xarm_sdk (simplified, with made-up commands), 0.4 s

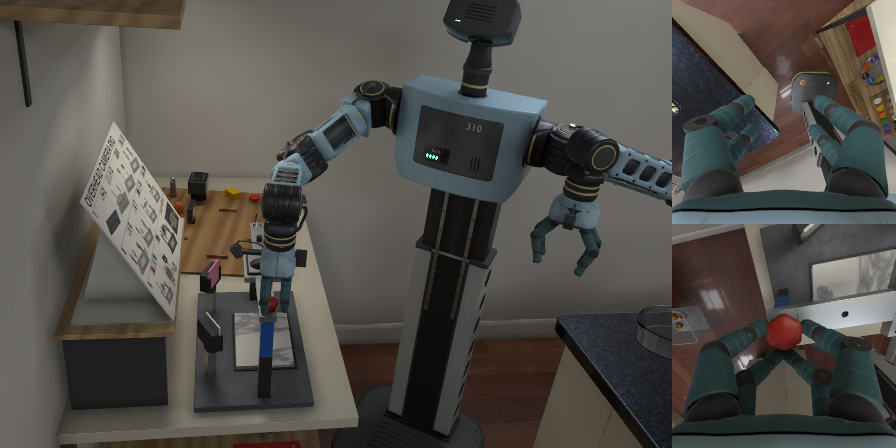R 610 -171 253, 0 -1 -100, -89 -46 0, 30, tips 19 -23 130, 19 23 130, -19 4 131, -19 -6 131. L 361 301 400, 0 0 -100, 0 -100 0, 60, tips 19 38 131, 19 -38 131, -19 -37 131, -19 38 131. Base. Camera 1510 353 978, -81 -37 -46, -46 89 9
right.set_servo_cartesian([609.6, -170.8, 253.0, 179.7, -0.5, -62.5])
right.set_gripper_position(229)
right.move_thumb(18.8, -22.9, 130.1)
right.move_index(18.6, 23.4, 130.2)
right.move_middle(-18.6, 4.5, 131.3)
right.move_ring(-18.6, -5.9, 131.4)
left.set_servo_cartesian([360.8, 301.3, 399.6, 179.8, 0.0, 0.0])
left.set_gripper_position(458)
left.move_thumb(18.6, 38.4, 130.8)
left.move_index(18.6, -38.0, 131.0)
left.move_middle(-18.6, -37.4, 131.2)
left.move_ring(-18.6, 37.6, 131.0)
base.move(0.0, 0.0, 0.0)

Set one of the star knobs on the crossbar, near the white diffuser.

right.set_servo_cartesian([614.9, -168.8, 251.4, 180.0, -0.2, -83.4])
right.set_gripper_position(115)
right.move_thumb(18.8, -12.2, 127.2)
right.move_index(18.6, 5.8, 124.3)
right.move_middle(-18.6, -15.4, 119.4)
right.move_ring(-18.6, 14.8, 120.4)
left.set_servo_cartesian([361.0, 301.3, 399.6, 179.9, 0.0, 0.0])
left.set_gripper_position(459)
left.move_thumb(18.6, 38.7, 130.8)
left.move_index(18.6, -37.3, 130.5)
left.move_middle(-18.6, -37.7, 131.2)
left.move_ring(-18.6, 38.0, 131.0)
